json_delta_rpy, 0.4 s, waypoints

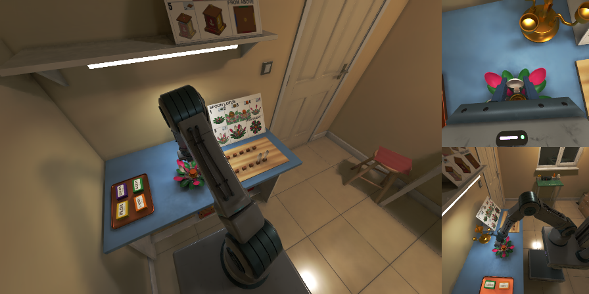R 628 41 904, 44 -2 -90, -6 -100 -1, 34. Base. Camera -3 118 1627, 63 -29 -72, -41 -91 0

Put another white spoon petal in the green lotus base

{"arm": {"position": {"x": -2.6, "y": 1.2, "z": -8.9}, "rotation": {"roll": 0.2, "pitch": 0.0, "yaw": 0.0}, "grip": 0.00}}
